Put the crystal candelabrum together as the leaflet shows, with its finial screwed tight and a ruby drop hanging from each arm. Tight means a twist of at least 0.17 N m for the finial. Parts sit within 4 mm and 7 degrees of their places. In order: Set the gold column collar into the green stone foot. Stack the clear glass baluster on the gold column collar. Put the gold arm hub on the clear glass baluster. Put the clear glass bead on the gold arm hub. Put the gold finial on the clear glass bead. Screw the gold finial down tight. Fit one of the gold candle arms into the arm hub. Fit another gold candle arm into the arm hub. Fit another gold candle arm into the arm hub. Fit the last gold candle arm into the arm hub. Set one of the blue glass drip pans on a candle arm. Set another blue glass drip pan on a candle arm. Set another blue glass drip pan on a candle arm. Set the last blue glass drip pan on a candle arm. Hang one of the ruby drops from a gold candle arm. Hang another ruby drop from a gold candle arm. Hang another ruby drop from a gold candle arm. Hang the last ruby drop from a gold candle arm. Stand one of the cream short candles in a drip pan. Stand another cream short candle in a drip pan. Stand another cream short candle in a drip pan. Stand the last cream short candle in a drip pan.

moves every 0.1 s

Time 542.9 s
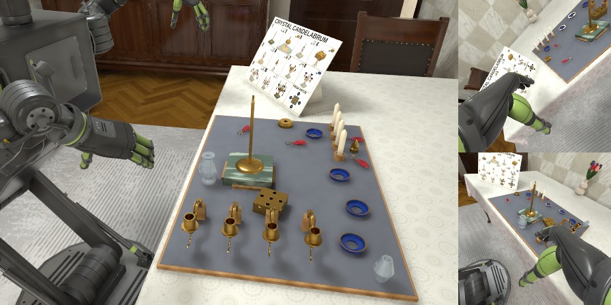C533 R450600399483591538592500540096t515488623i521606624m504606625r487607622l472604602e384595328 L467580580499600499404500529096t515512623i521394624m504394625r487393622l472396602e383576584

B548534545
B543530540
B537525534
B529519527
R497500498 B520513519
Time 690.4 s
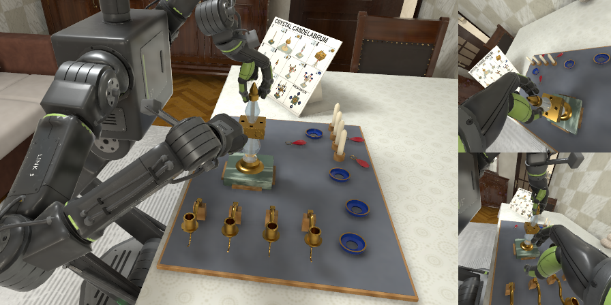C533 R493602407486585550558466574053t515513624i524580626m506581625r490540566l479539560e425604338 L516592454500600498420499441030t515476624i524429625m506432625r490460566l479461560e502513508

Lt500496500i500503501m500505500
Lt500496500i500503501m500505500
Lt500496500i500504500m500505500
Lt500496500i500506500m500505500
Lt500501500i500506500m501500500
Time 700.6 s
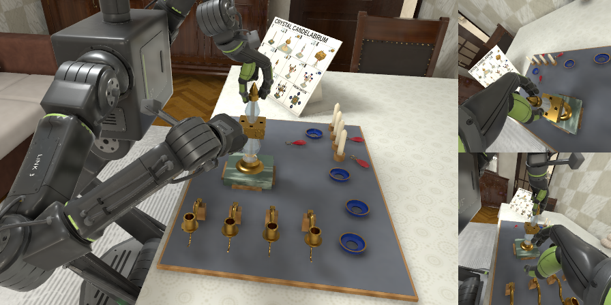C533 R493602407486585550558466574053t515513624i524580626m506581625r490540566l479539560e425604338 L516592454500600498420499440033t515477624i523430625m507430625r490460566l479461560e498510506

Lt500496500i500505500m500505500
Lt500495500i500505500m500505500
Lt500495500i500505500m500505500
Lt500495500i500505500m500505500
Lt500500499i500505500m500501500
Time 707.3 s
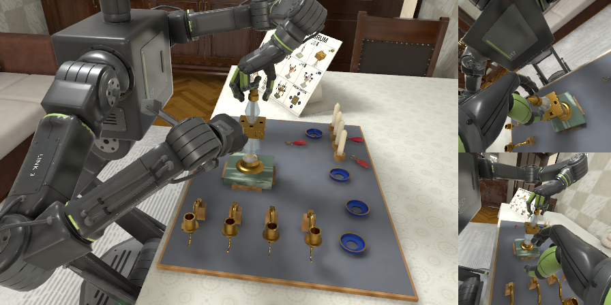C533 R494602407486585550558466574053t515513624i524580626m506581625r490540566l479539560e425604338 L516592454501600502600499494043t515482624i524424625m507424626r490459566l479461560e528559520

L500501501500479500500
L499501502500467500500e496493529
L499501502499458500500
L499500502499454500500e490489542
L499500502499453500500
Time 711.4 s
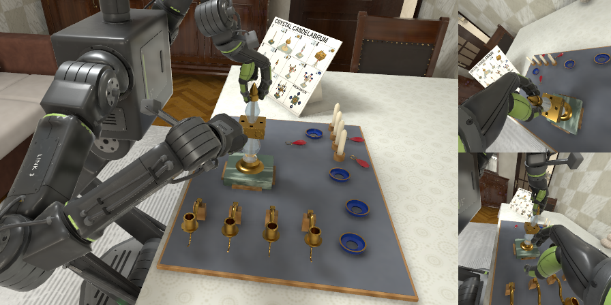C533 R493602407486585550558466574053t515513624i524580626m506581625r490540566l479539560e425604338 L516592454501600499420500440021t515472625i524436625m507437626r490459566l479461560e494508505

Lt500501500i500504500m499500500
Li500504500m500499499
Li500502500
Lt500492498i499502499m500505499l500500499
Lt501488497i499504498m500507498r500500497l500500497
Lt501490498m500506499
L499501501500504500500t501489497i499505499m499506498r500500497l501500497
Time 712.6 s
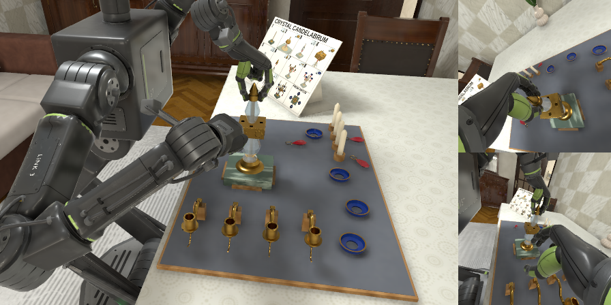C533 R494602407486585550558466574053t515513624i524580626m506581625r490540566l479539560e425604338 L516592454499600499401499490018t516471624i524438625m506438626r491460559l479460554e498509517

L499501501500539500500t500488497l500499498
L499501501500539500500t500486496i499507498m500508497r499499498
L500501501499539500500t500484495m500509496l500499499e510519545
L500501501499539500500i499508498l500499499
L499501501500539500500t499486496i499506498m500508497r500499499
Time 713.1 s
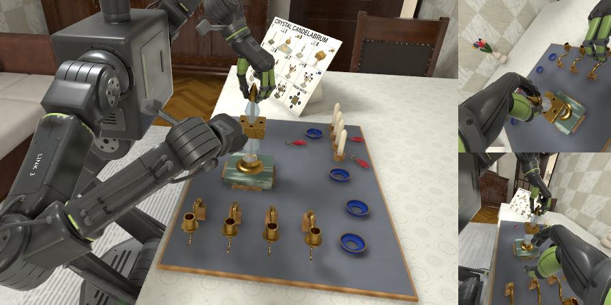C533 R493602407486585550558466574053t515513624i524580626m506581625r490540566l479539560e425604338 L517592454499600500419499559017t516471624i524438625m506438625r490459557l478459552e504518539

L499501501500539500500t499489497i499504498m500507497e508526536
L499501501499540500500t499488497i499505498r500498499
L500501501499540500500t500486496i499506498m499508496
L500501501500539500500t500489497i499504499m499507497
L500501501500539500500
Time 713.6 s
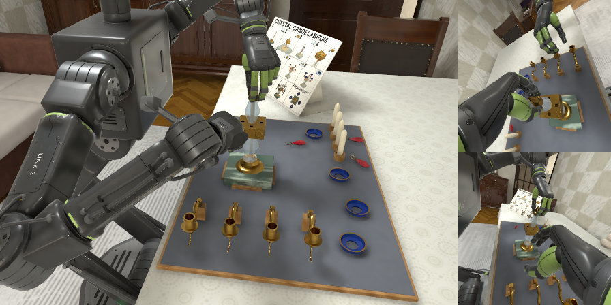C533 R494600407486585550558466574053t515513624i524580626m506581625r490540566l479539560e426603337 L517591454498600501479499598018t516471624i524438625m506438625r490457556l478458551e511535553

L500504501499540500500t499487497i499505499m500508497
L500505501500540500500t499485495i499506498m500509496e517530493
L500505501500540499500t499483495i499507498
L500506501500540499500m500510496
L500506501500540500500e517518475
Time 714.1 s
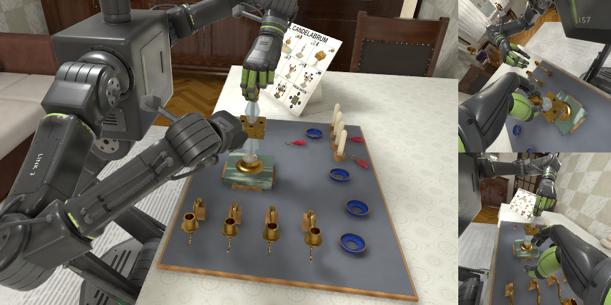C533 R493600407486585550558466574053t515513624i524580626m506581625r490540566l479539560e426603337 L517591454499600501550499587017t516470624i524438625m506438625r490457556l478458551e520551548

L500506501500541500500
L500506501500541500500
L500506501501540499500e511507464
L499506501501540499500
L499504501501540499500e506500461
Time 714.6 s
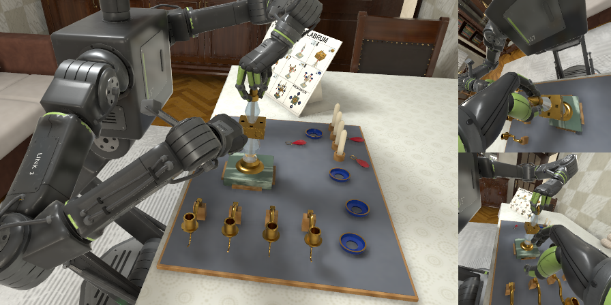C533 R493602407486585550558466574053t515513624i524580626m506581625r490540566l479539560e425604338 L516591453500600500595500530017t516470624i524438625m506438625r490457556l478458551e526557531

L500504501501536499500
L499504501501528499500
L499504501502518499500t498485495
L499504501502508499500
hold
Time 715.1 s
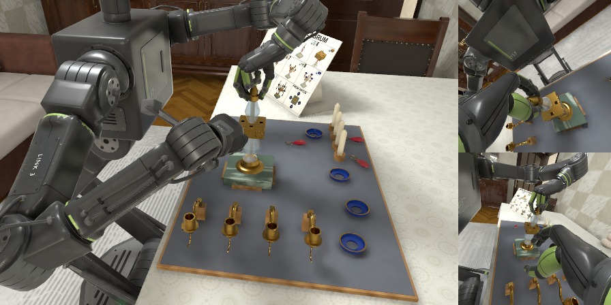C533 R494602407486585550558466574053t515513624i524580626m506581625r490540566l479539560e425604338 L516591453500600501600500495017t515471624i524438625m506438625r490457556l478458551e528558520

hold
Lt499492498i499503499m500505498
Lt501500500i500499500m500500501
Lt500502500i500498500m500498500
Lt500504500i500496500m500496500
Lt499510500i500489500m500488499r500501502l500501501
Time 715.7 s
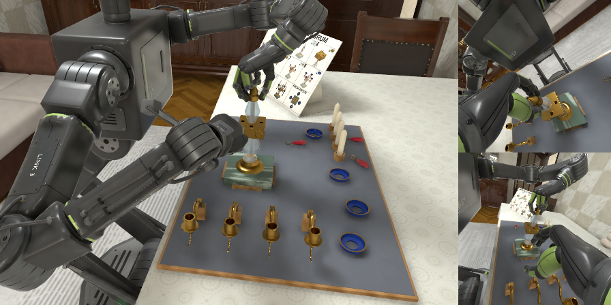C533 R494602407486585550558466574053t515513624i524580626m506581625r490540566l479539560e425604338 L516592453500600501600500495023t516474624i524436625m506436625r490457556l478458551e528559520

Li500488500m500488500r500503503l500502504
Li500492500m500492500r500502506l500501503
Lt500502500m500498500r500501503l501501505
Lr500500502
Lr500500502l501501504
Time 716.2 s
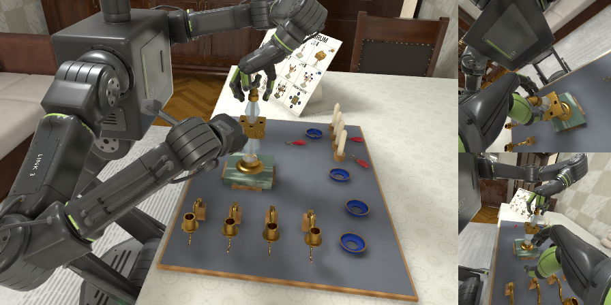C533 R494602407486585550558466574053t515513624i524580626m506581625r490540566l479539560e425604338 L516592453501600502600499495043t515482624i524424625m506424625r490460561l479461557e528559520

Ll500500502
Lr500500502l500500502
Lr500500502l500500501
Lr500500502
Lr500500502
L499501501500495500500
L500501501500486500500e498494512
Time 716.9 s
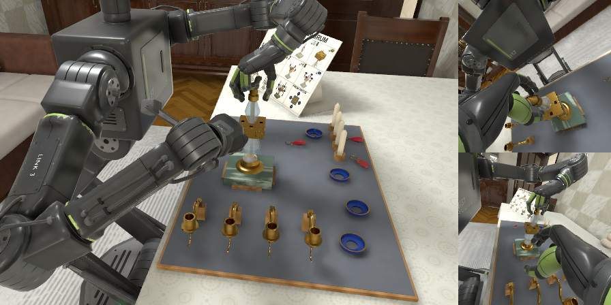C533 R494602407486585550558466574053t515513624i524580626m506581625r490540566l479539560e425604338 L516592453501600502600499497043t515482624i524424625m506424625r490460566l479461560e528559520

L500501502499474500500
L499500503499462500500e495493535
L499500502500456500500
L499500501500454500500e489488540
L499501501499453500500
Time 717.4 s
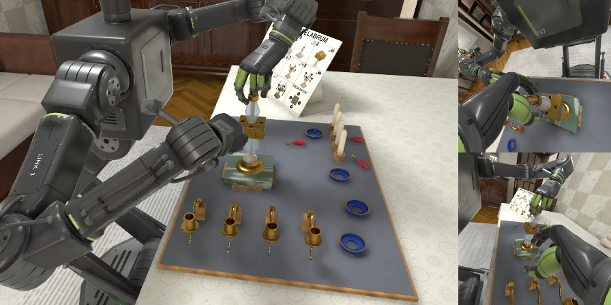C533 R494602408486585550558466574053t515513624i524580626m506581625r490540566l479539560e425604338 L517592454500600503579499561043t515482624i524424625m506424625r490460566l479461560e525556538

L498500501499453500500e482480537
L498501501499453500500
L499500501499453499500
L499500501499455500500e477463516
L499500501500458500500
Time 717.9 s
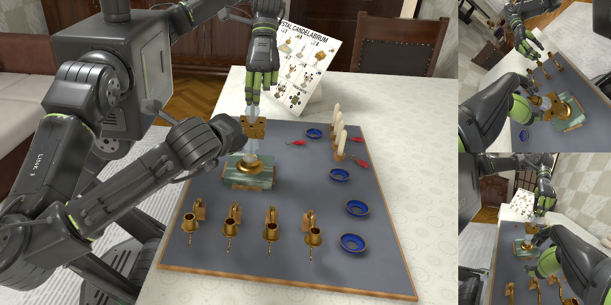C533 R493601408486585551558466574053t515513624i524580626m506581625r490540566l479539560e426604337 L517591454498600501505499600043t515482624i524424625m506425625r490460566l479461560e514542553

L500503500500459499500e475453497
L499508501500460500500
L499508501499460500500
L499508501499459500500e481461473
L500507501500457500500
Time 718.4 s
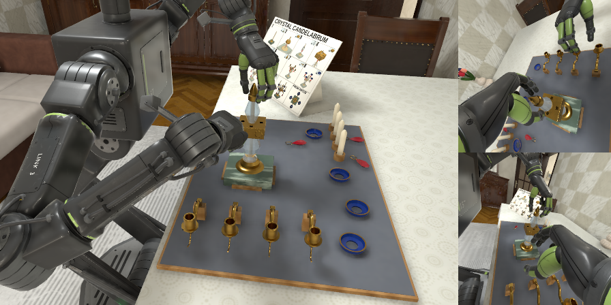C533 R493600407486585550558466574053t515513624i524580626m506581625r490540566l479539560e426603337 L517591454499600500435499576043t515482624i524424625m506425625r490460566l479461560e503520546

L500507501500455500500
L500508500500453500500e482472452
L500507500500453500500
L499503501500453500500e491488453
L499500500499453500500e501498459
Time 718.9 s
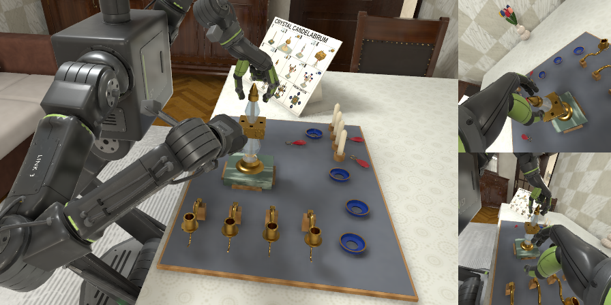C533 R493602407486585551558465574053t515513624i524580626m506581625r490540566l479539560e425604338 L516592454500600499400500501043t515482624i524424625m506425625r490460566l479461560e495507521

L500502501500453501500
L500502501500460501500
L499501501500470500500
L499501501500482500500
hold
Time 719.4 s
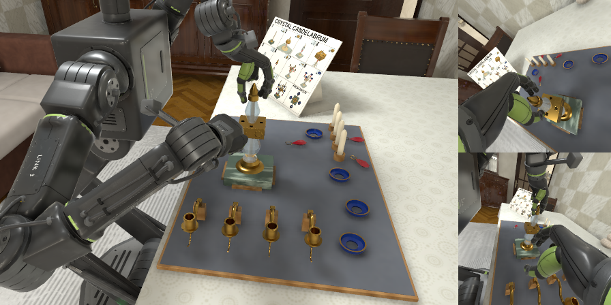C533 R493602407486585550558466574053t515513624i524580626m506581625r490540566l479539560e425604338 L516592454501600498419500441043t515482624i524424625m506425625r490460566l479461560e495508506

hold
hold
hold
hold
L500502500
hold
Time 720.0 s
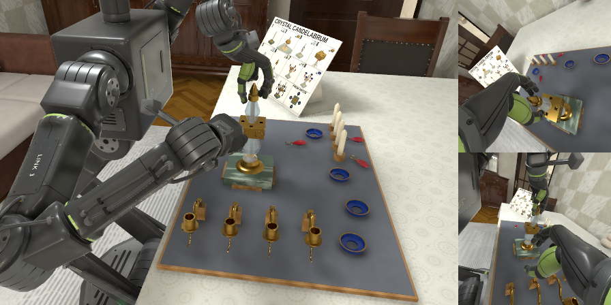C533 R493602407486585550558466574053t515513624i524580626m506581625r490540566l479539560e425604338 L516592454500600499420499440043t515482624i524424625m506425625r490460566l479461560e495508505

hold
Lt500498500i500502500m500502500
Lt500495500i500504500m500505500
Lt500495500i500504500
Lt500495500i500504500m500505500
Lt500496500i500504500m500505500
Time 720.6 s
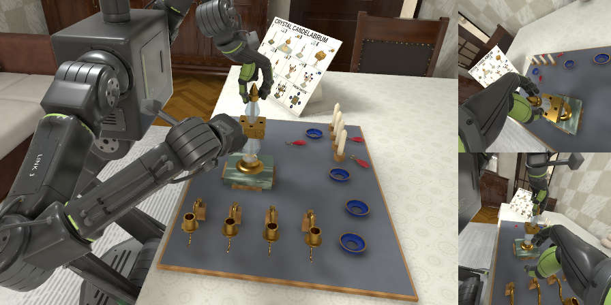C533 R493602407486585550558466574053t515513624i524580626m506581625r490540566l479539560e425604338 L516592454500600499420499440031t515477624i524430625m506431625r490460566l479461560e495508505

L500501502t500496500i500504500m500505500
Lt500496500i500504500m500505500
Lt500496500i500504500m500505500
Lt500501500i500504500m500505500
Lt500501500i500504500m500505500
Li500504500m500500499
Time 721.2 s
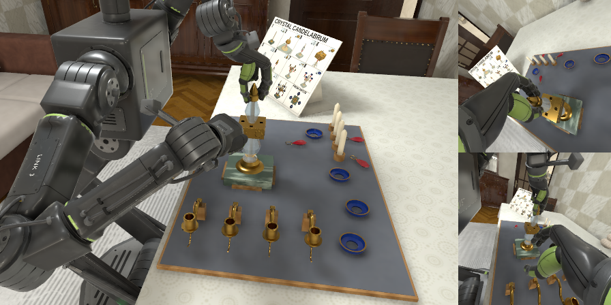C533 R493602407486585550558466574053t515513624i524580626m506581625r490540566l479539560e425604338 L516592454500600499420499440022t515475625i524437625m506438626r490460566l479461560e495508505

Li500504500m500499499
Li500504500
Lt500496499i499501500m500501500
Lt501488497i499504498m500505498r500500498l500500498
Lt501483495i498507497m500508497r500500497
L499501501500506500500t501484496i499508497r500500497l501500497
L499501501500514500500r500500497
L499501501500524500500r500500497l501499497
